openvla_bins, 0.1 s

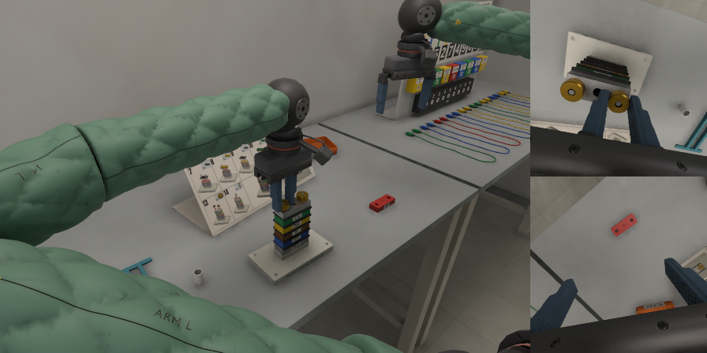R 342 -177 841, 2 86 50, -96 15 -22, 110. L 38 52 693, 2 86 50, -77 34 -54, 25. Camera 561, -2 -86 -51

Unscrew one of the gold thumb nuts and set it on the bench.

128 128 128 128 128 128 255 128 128 128 127 91 108 1
